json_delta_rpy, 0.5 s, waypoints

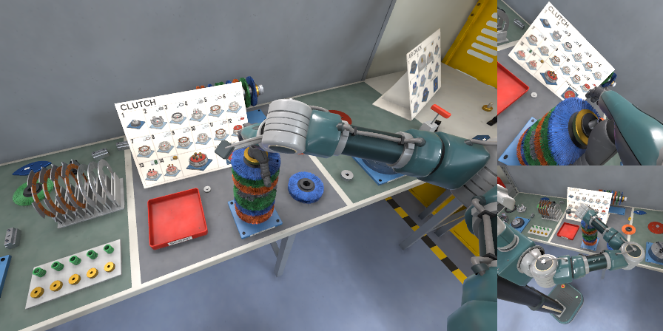R 521 -45 261, 5 -4 -100, 95 31 4, 96, tips 15 -31 111, 21 124 112, 4 124 113, -13 124 110, -29 121 88. Base. Head -3 49. Camera 132 -9 690, 66 -4 -75, -6 -100 0

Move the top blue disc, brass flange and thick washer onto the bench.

{"arm": {"position": {"x": 0.0, "y": 0.0, "z": -4.0}, "rotation": {"roll": -0.4, "pitch": 0.4, "yaw": -0.6}, "thumb": {"thumb_x": -0.1, "thumb_y": 5.4, "thumb_z": 4.7}, "index": {"index_x": -0.1, "index_y": -3.6, "index_z": 1.5}, "middle": {"middle_x": 0.0, "middle_y": -3.0, "middle_z": 1.0}, "ring": {"ring_x": 0.0, "ring_y": -5.0, "ring_z": 4.0}, "little": {"little_x": 1.6, "little_y": -5.1, "little_z": 5.4}}, "base": {"forward": 0.0, "left": -0.3, "turn_left": -0.1}}
